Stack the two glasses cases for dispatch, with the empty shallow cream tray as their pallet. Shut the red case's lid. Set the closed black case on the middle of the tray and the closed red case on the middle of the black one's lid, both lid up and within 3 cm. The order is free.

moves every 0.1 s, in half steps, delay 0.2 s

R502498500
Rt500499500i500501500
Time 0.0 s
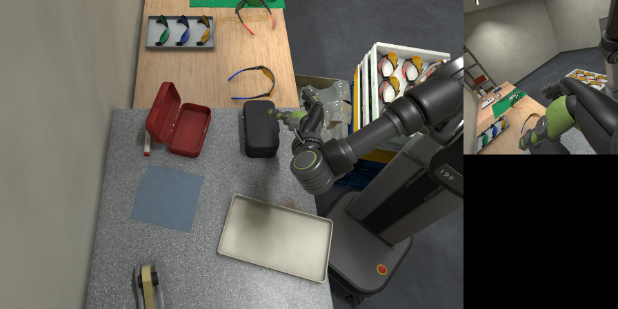C561 R539657372447540575582503557084t516498613i525600610m507602614r489602610l471598591e606614352

Rt500495499i500506498m500503499r500502499
Rt500490496i500511494m500508495r500506497l499503498
Rt500487494i500512492m500510493r500509495l498507495
Rt500489495i500511492m500510493r500512492l498510493
Ri500506495m500509494r500508494l497511491
Rr500506495
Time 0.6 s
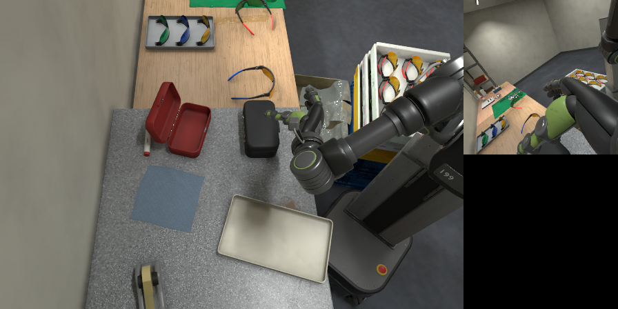C561 R539657372447540575582503557084t516487609i525611604m507610609r489609606l470601589e606614352

hold
Rm500501500r500502499
R502500500
R500504502500498500500
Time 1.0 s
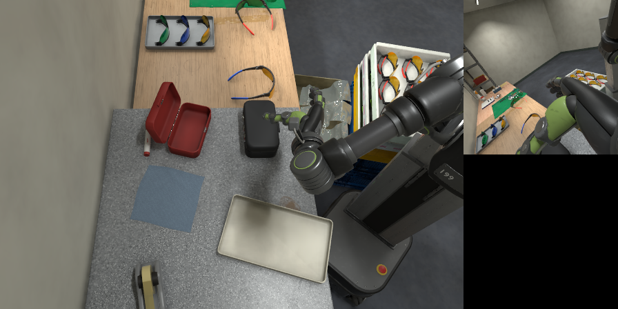C561 R539657372447540575582503557084t516483607i525615600m507618604r488616600l467610581e606614352

R495510509498496498500e500500500
R487516515495492494500e500500498
R482524520495488492500e500502498
R476532524493484491500e500502498
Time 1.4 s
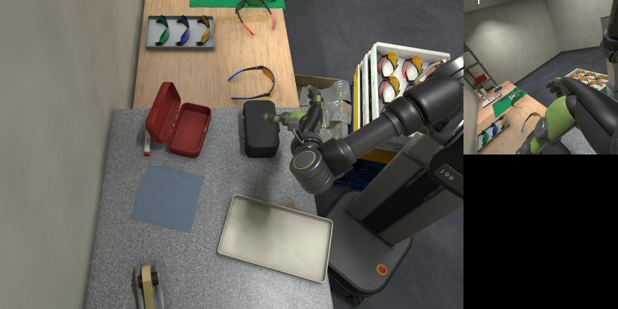C561 R537659373445541573581503559084t516483607i525615600m507618605r488617601l467610581e606614352

R473536531491480489500e500502498
R470542537491478487500e500500496
R468546541490474485500e500502496
R466552546488472483500e500502496
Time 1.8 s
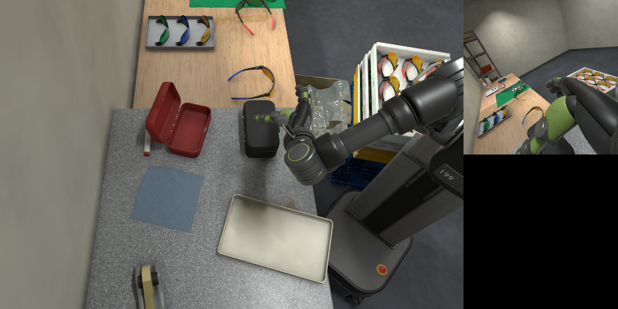C561 R532666379441549564573500568084t516483607i525615600m507618605r488617601l467610581e606614351

R469552547488468483500e502502498
R471552549488466481500e502500498
R475552549488464481500e502500496
R481552548486460483500e502500496
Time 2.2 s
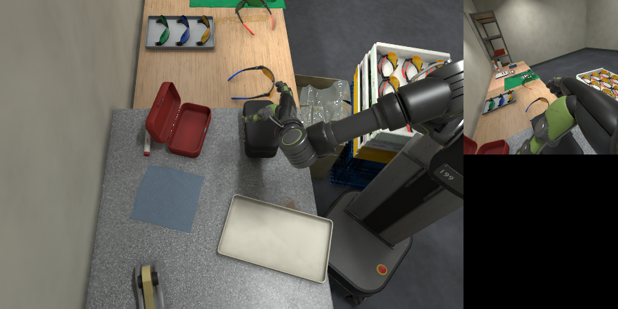C561 R524678388436560547558498582084t516483607i525615600m507618605r488617601l467610581e605615350

R486548546486458483500e504500496
R492542543486458485500e504502496
R498538540489456487500e502502496
R505532534491454491500e502502496
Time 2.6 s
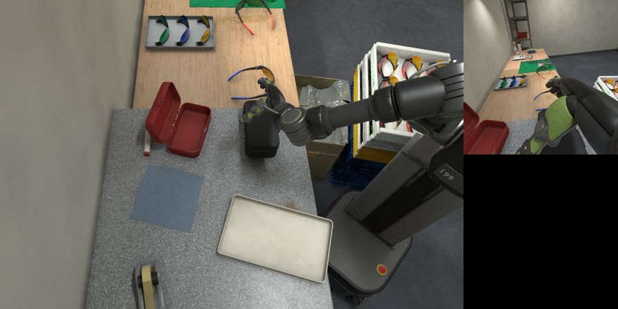C561 R519689398434572522532500595084t516483607i525615600m507618605r488617601l467610581e605615349

R506524519493450493500e501502494
R497520488497440492500e499506490
R483522447501424492500
R480526420507414489500
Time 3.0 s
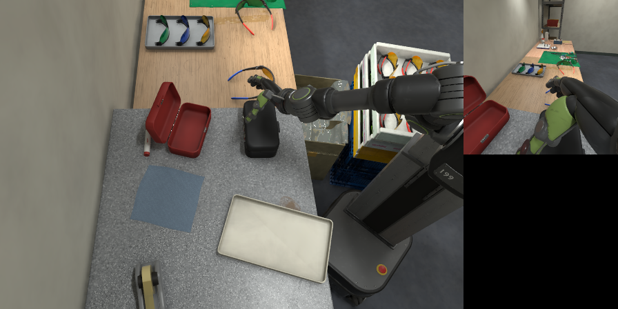C561 R519696403436577495498505600084t516483607i525615600m507618605r488617601l467610581e605616348

R483524415509410487500e484508500
R491516431509410485500e475496529
R497508454507408487500
R514508475507412487500
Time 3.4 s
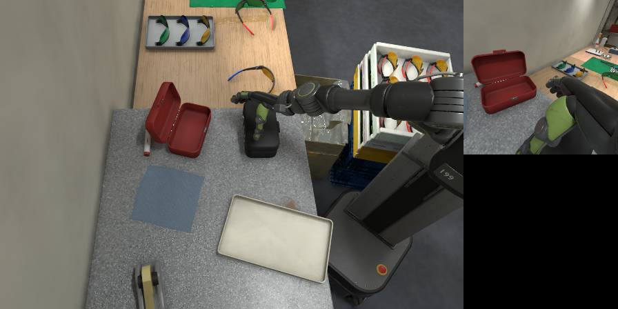C561 R516701387456583465441504581084t516483607i525615600m507618605r488617601l467610581e602618347

R529508485507416489500
R540506494503426492500e471500549
R545500508500438496500e474504543
R542490522498452502500e480502536
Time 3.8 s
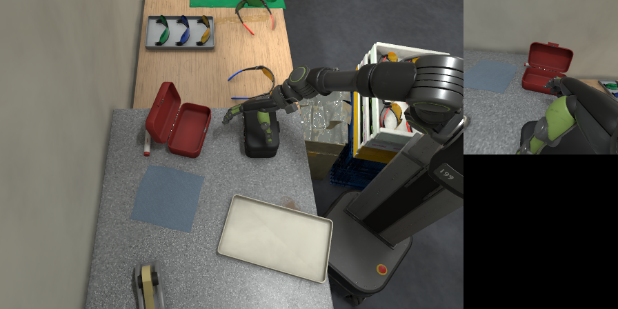C561 R520703381490587452406507532084t516483607i525615600m507618605r488617601l467610581e596617358

R533480533497468508500e485500530
R526474536497478512500e488500523
R519474530497486514500e492500517
R516478522499490512500e495500515
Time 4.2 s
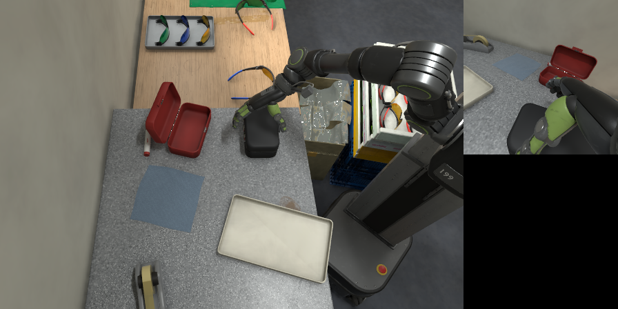C561 R528701386503587450400505502084t516483607i525615600m507618605r488617601l467610581e593617364

R512486515499494508500e497502510
R507492507500496504500e497502506
Re496502502
R502498500500500500500
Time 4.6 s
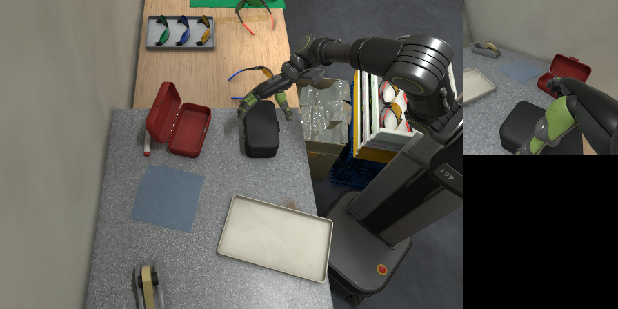C561 R531697391499587450400496495084t516483607i525615600m507618605r488617601l467610581e592617365

R502500498
hold
hold
hold
hold
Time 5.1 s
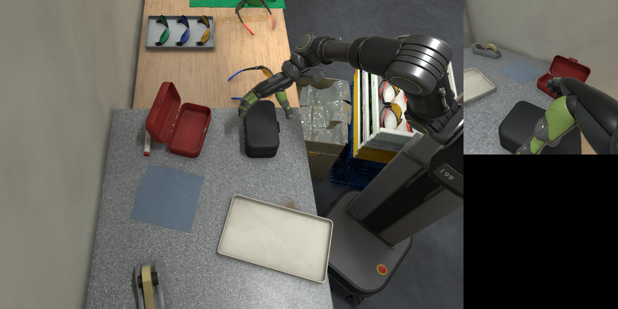C561 R531697391499587450400496495084t516483607i525615600m507618605r488617601l467610581e592617366

R504498498
hold
hold
R502498498
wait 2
R502514500
R502536502
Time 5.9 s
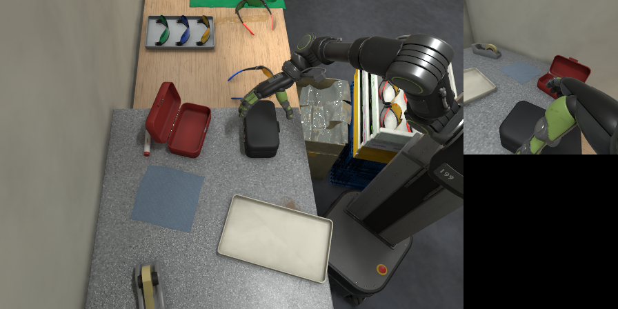C561 R531697391499587450400496495084t516483607i525615600m507618605r488617601l467610581e592617365

R502552504
R500552504
R500546500
R502538498
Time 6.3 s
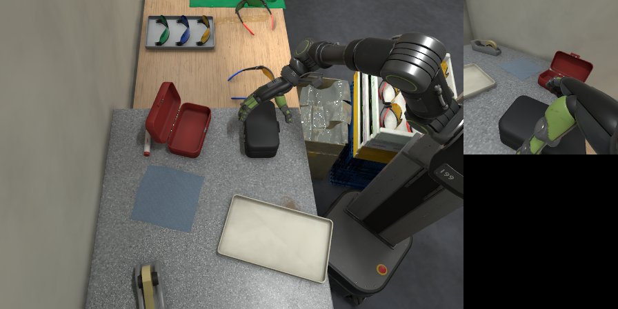C561 R531705391500586450400497495084t516483607i525615600m507618605r488617601l467610581e588619370

R504526498
hold
hold
Rt500501500i500499501m500498501r500499501l500499501
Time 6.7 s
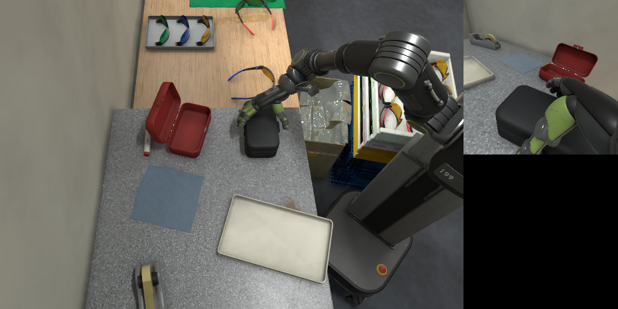C561 R531711391499587450400495495084t516483607i525615600m507618605r488617601l467611579e586621372

Rt500507501i500493505m500492505r500493505
Rt500512504i500488508m500487508r500488508
Rt500511505i500488508m500488508r500490506
Rt500508504i500488506m500488505r500500499
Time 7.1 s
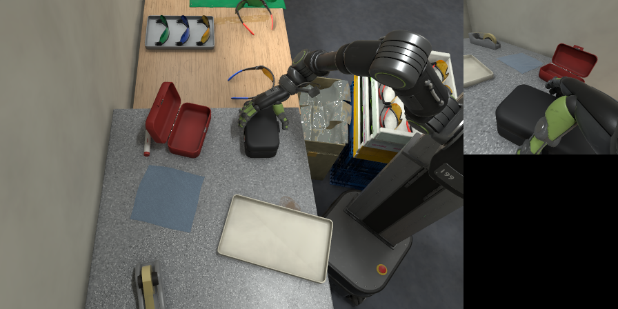C561 R531711391498587451400495495084t516489609i525609604m507611610r489614604l468611580e586621372

Rt500502501i500487505m500487502
Rt500495497i500498500m500500499r500497501l500499501
Rt500502499i499498500r500499500
Rt500510502i499498500
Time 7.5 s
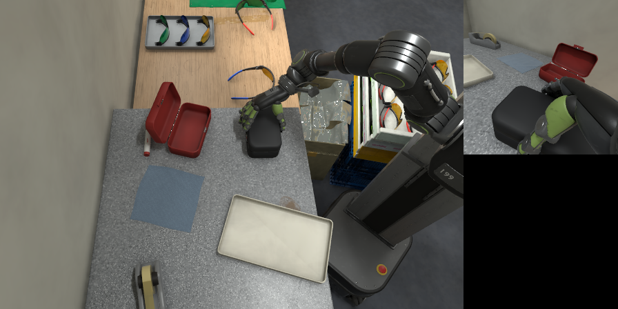C561 R531711391499587450400496495084t516489610i526600610m507600614r489612604l468610581e586621372

Rt500507502i499500500m500500501r500501500
Rt501512502i499495502m500494502r500502499
Rt501513502i499493502m500493502r500501500
Rt501514502i500492503m500493501r500499501
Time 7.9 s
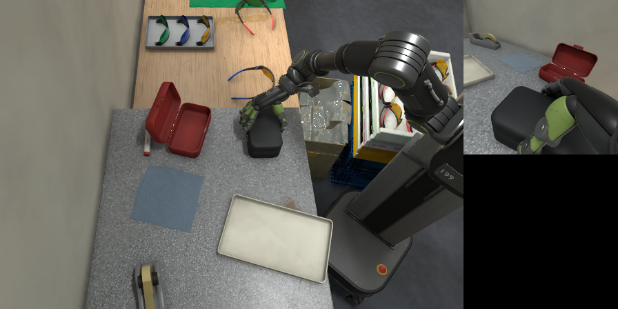C561 R531711391499587450400495495084t516491610i525600610m507601614r489611604l468610581e586621372

R502488498t501514502r500499501e501500490
R502470498r500497501
R502458498i499492502r500497501l500499501
R502456498
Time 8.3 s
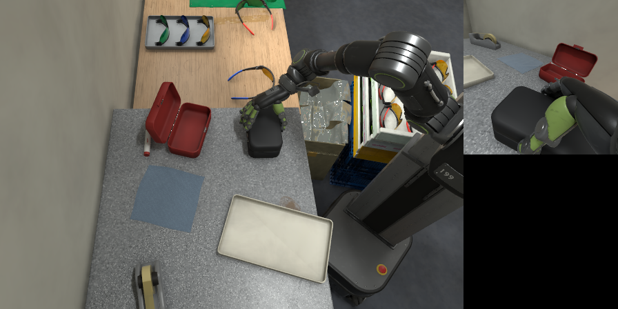C561 R531709391499587450400496495084t516492610i525600610m507600614r489610605l468609582e587621370

R502468500r500501500
hold
hold
R502498498t499514501r500498501l500501499
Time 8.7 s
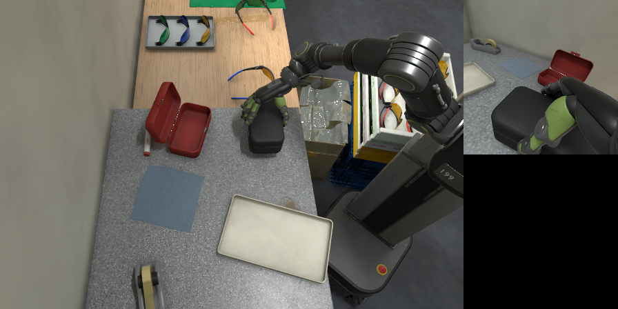C561 R531703391499587450400496495084t517493611i525600610m506600614r489610605l468608583e589618368

hold
R503496492500498500500
R503490474500490500500
R505482453500480500500
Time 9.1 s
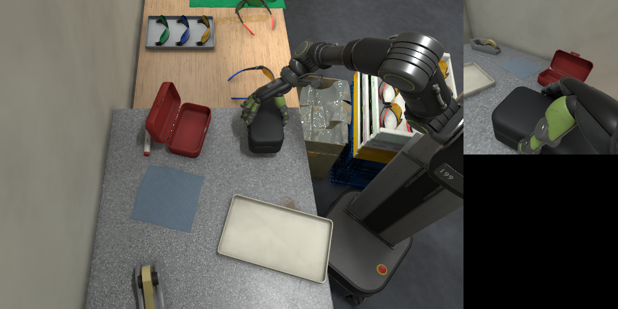C561 R531703390500587450400497494084t516493611i525600610m506600614r489608606l468609582e590618368

R510476435500470500500
R510478423500464500500e513498473
R510482419500462500500e511500471
R510488421500462500500e508502477
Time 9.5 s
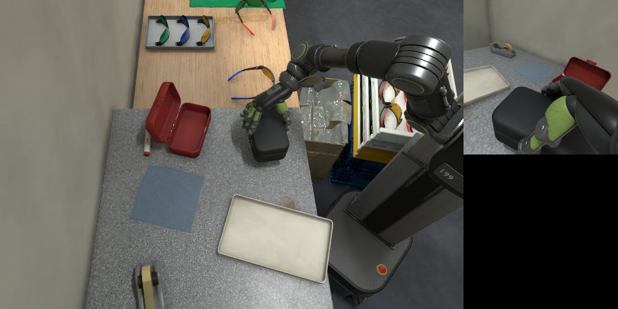C561 R533699377511587451404497472084t516494611i525600610m506600614r489608606l468609582e593617364

R510492423500462500500e506502481
R510496423500462500500e502504482
R510498423500464500500e500504482
R510498421498464500500e500506482
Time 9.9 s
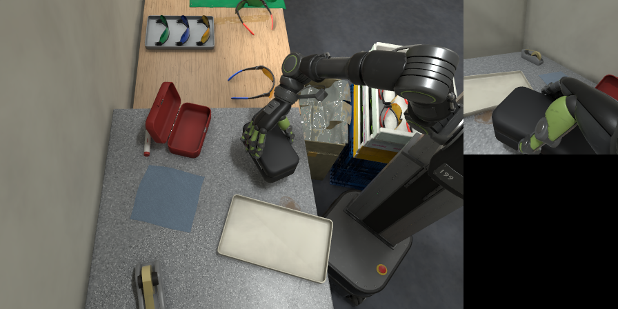C561 R535698363522587456413497450084t516494611i525600610m506601614r489608606l468609582e594618359

R510498421498462500500e498510482
R510496421500462500500i500493502m501493501r500499501l500501499
R510496423500464500500
R512498422500464500500r500497501
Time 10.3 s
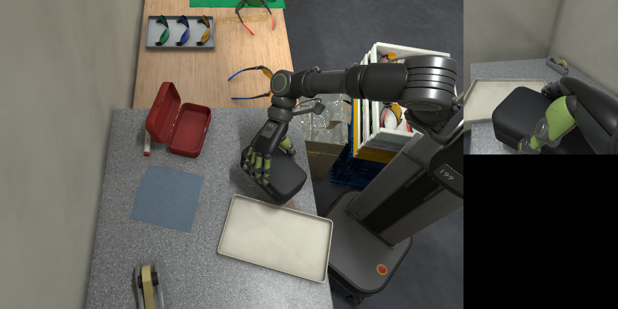C561 R537697347534587463430497429084t516494611i525600610m506601614r489608606l468610581e594619355

R512498422498462502500i499493502r500495502l500499501
R510498421498462502500e492520477
R510500421498464500500r499499500e489524473
R512508422500468500500
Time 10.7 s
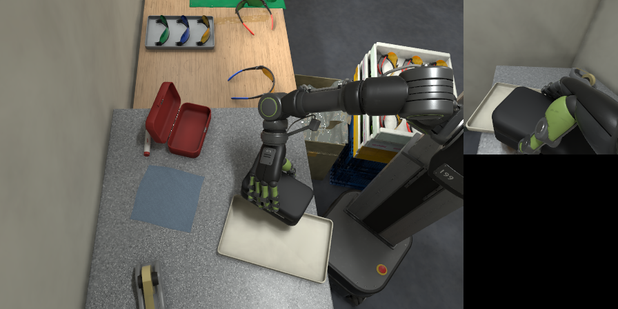C561 R539697331542587473452496412084t516494611i525600610m507601614r489607607l468609582e593622350

R513522426500472500500
R512534435500480500500m501492501r500501500
R507542451500488500500
R505542469
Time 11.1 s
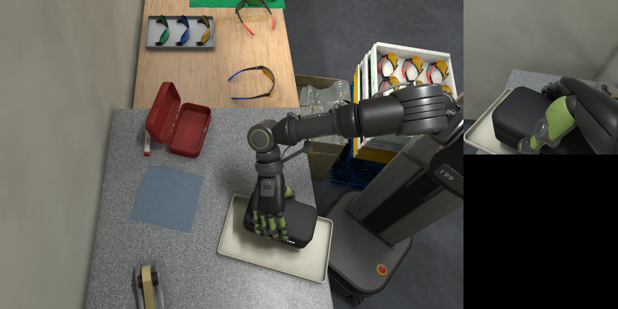C561 R541703314548586484472497404084t516494611i525600610m507601614r488608606l468609582e590628345

R505534485498498502500t499513501r500498501
R504522496498500502500
hold
R502502502
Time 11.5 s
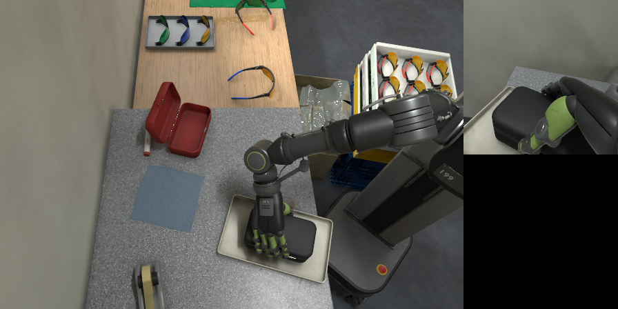C561 R541709311547586484474496404084t516494611i525600610m507601614r489608606l468609582e588632344

hold
hold
R502498500500500500500
hold
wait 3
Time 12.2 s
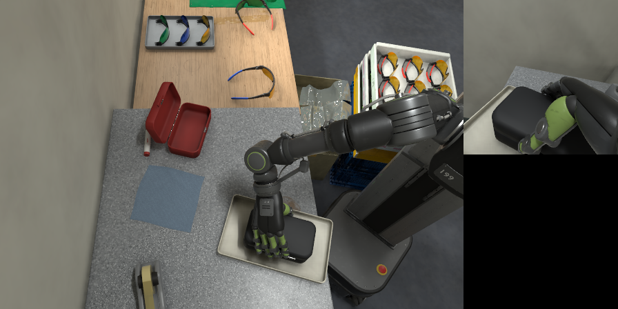C561 R541709311547587483474496404084t516493611i526601610m507601614r489608606l468609582e588632344

Rt499507501i500497501m500496501
Rt501500500i500501500m500499500r500499500
Rt500499499m500501500r500501499l500501499
Rt500499499i500502500m500502500r500503499
Rt500498498i500502499m500502499r500504498
Rt500498498i500503499m500503499r500503498l500501499
Rt500491497i500511494m500511494r500505496
Ri499511492m500510493r500506496
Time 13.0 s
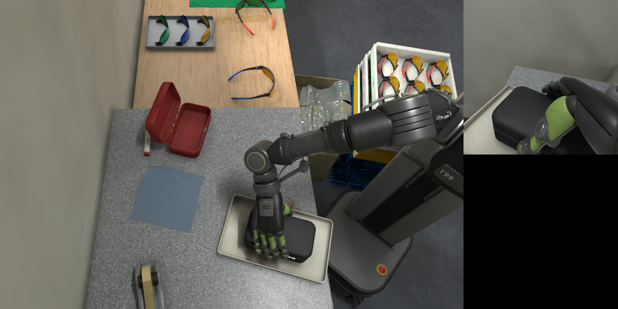C561 R541710311547587483474496404084t516491609i526603609m507603614r489611605l468610581e588632344

Rm500510493
Ri500505495m500506496
hold
hold
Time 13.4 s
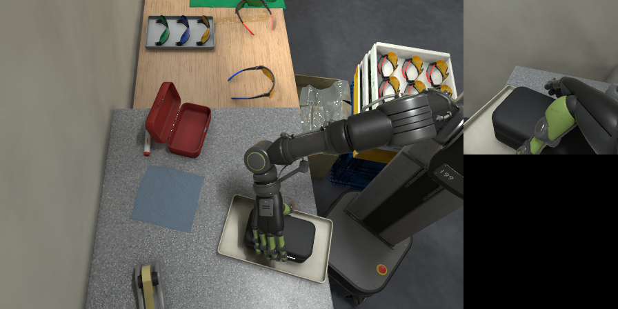C561 R541710311547587483474496404084t516483607i525614601m507615606r489617601l467611580e588632344

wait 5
R502498502502500500500
hold
hold
hold
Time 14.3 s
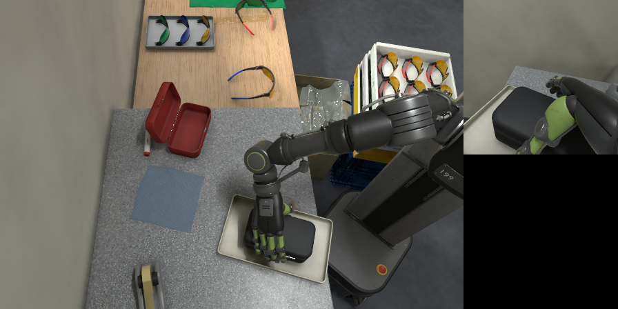C561 R541710311547587484474497404084t516483607i525616600m507617605r489617601l467611580e588632344

R504472500
R502448504500502502500t500503500i500497502m499498501r500497502l501497503
R490440517499508512500t500504502i500498501m500499501
R475448533500516520500t500502500i500498502m500498502r500496502
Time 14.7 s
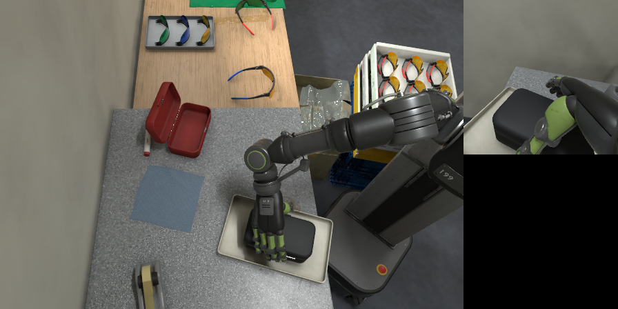C561 R541705311547587484473497404084t516484607i525615600m507616606r489617601l468610581e590629345

R466462542499522526500i500499501m500499501r500496503l501497503e527470509
R462474546499524530500t500504501i500499501m500499500r500496503l501496503
R460480544499524532500t500501500i500497502m500497502r500498501l500498501
R460478544501524532500t500506503i500494504m500495504r500494503l501496503
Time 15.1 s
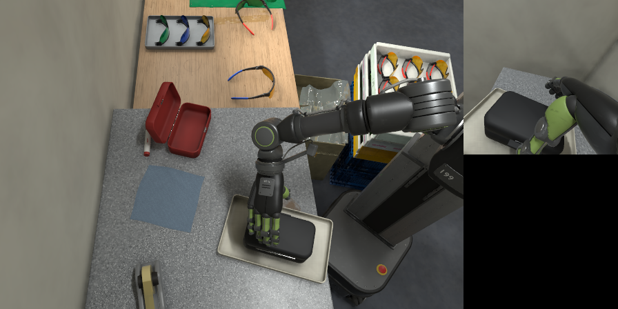C561 R534697319529593478461490408084t516487608i525613602m507615607r489612604l469606585e595623347

R460480546501524532500t500508504i500494504m500495503r500494504l501495504
R462480544501522530500t500505503i500494504m500494504r500496503l501494504e517486506
R460480544501524530500t500505502i500494503m500494503r500494503l501495503e515488505
R460480544499524530500t500502501i500493504m500492504r500492503l501496503e511488507
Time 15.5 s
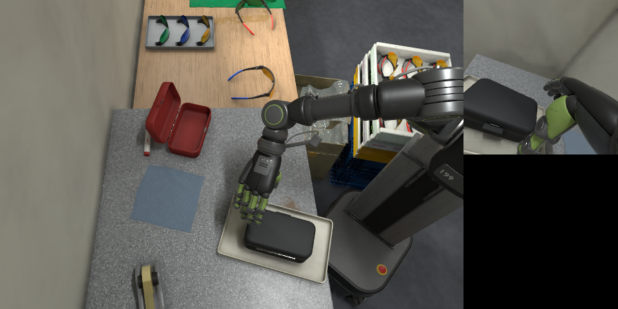C561 R524693329503597475449480416084t516493611i525607606m507609611r489607608l470600589e599618350

R458480546499524530500t500498499i500493503
R457482549499526530500t500488495m500495501r500495501l501497502
R453482551499528528500i500497501m500495500r500498500
R449482553497528526500i500496502m500496500r500499499l500497502
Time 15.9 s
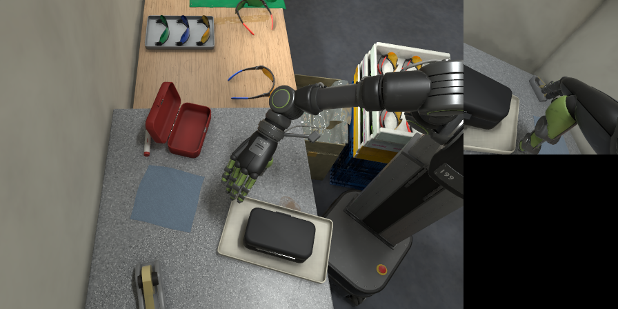C561 R514689338478595476441467426084t516492611i525599610m507601614r489595612l471597591e601616352

R444484558494530523500i500493502m500495500r500501499l500497502
R440484562492532521500i500493502m500495500r500502498l500497502e475510515
R436486567489534515500i500495501m500495500r500503498l500496502e469514515
R431486569485534512500i500496501m500495500r500501498l500496502e462518522
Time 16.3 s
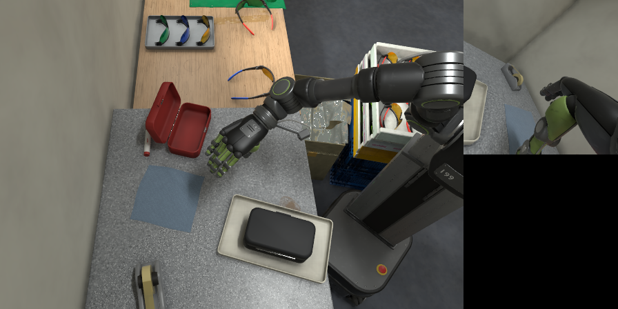C561 R502686351458588480433454441084t516484607i525592612m507595614r489590613l471593594e597616356

R429486569482532506500m500495500r500498498
R429490571480532500500t500504501i500501500m500499500r500507498l500497501
R431492569477530494500t500510503i500498500m500499500r500504499
R432494567475528490500t500505501i500499500m500498500r500498499
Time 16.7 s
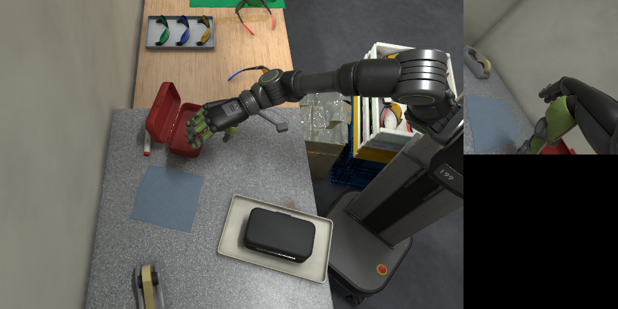C561 R485683367450584480422446468084t516486608i525589613m506590614r489594612l471588596e589620362

R436496563473526487500t500507503r500497500
R440496560472524485500t500510504r500496500
R438496561472524485500t500511504
R440496560474524484500t500510502
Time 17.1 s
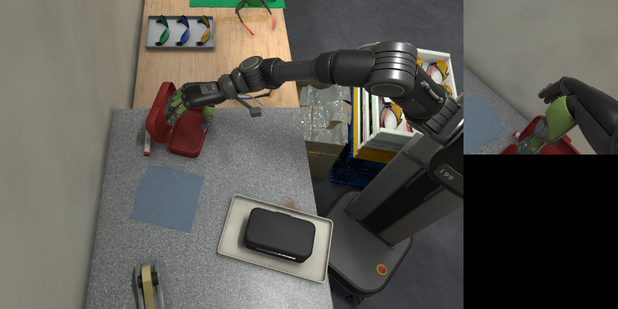C561 R473683379454585473414450490078t516494611i525588613m506588614r489591612l471587596e581626372

R440496558475522486500t500508501
R443496556475522486500t500507500i500504499l500504499
R454498547479518488500t500506500
R467498533483514492500t500506500i500504499
